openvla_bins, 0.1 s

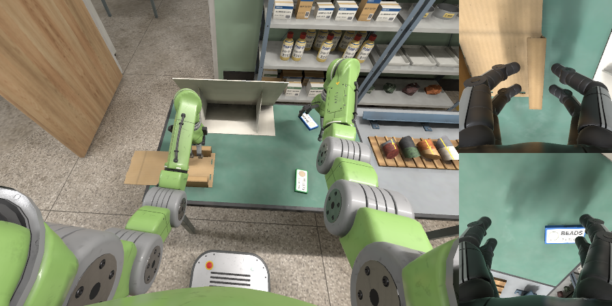R 355 -121 832, 0 52 85, -39 -78 48, 125, tips 19 -71 147, 18 70 147, -18 71 147, -18 -71 147. L -131 -19 814, -1 53 85, 5 -85 53, 43, tips 18 30 146, 18 -30 146, -18 -30 146, -18 30 146. Base. Head 4 58. Camera 1591, 0 -53 -85

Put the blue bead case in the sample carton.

128 128 128 128 128 128 252 128 128 128 128 128 128 128 128 128 128 128 128 121 127 122 125 124 118 110 128 128 128 128 128 128 128 128 128 128 128 128 128 128 128 128 128
